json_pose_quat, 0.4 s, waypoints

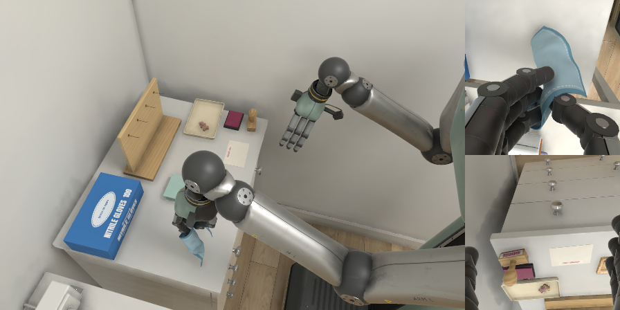R 419 -260 926, 25 0 -97, 0 100 0, 126, tips 0 -75 145, 23 74 147, 0 74 147, -23 74 147. L 601 147 975, 14 0 -99, -99 -1 -14, 0, tips 0 9 146, 23 1 146, 0 -7 149, -23 -1 146. Camera 452 456 1714, 12 -57 -81, -97 -26 4
{"right": {"position": [0.419, -0.260, 0.926], "rotation": [0.128, 0.000, 0.992, -0.001], "gripper": 0.126, "thumb": [0.000, -0.075, 0.145], "index": [0.023, 0.074, 0.147], "middle": [0.000, 0.074, 0.147], "ring": [-0.023, 0.074, 0.147]}, "left": {"position": [0.601, 0.147, 0.975], "rotation": [0.049, -0.708, 0.703, -0.049], "gripper": 0.000, "thumb": [0.000, 0.009, 0.146], "index": [0.023, 0.001, 0.146], "middle": [0.000, -0.007, 0.149], "ring": [-0.023, -0.001, 0.146]}}

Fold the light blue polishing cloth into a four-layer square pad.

{"right": {"position": [0.419, -0.260, 0.927]}, "left": {"thumb": [0.000, 0.003, 0.144], "middle": [0.000, 0.001, 0.146], "ring": [-0.023, -0.001, 0.147]}}
